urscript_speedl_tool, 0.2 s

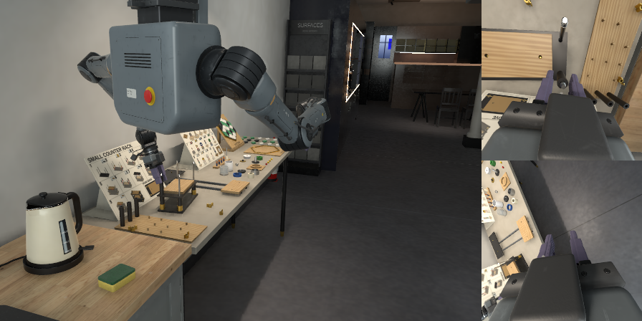R 275 369 1619, 7 81 59, 78 33 -54, 33. L -348 548 1652, 32 94 -12, -33 -1 -94, 33. Base. Camera 690, 0 26 96, 100 -2 0

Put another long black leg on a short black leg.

speedl(in_tool([0.000, 0.000, 0.000, 0.00, 0.00, 0.00]), a=5) # right
rq_move(165) # right
speedl(in_tool([-0.058, 0.002, -0.111, 0.00, 0.00, 0.00]), a=5) # left
rq_move(149) # left
set_base([0.000, 0.000, 0.00])
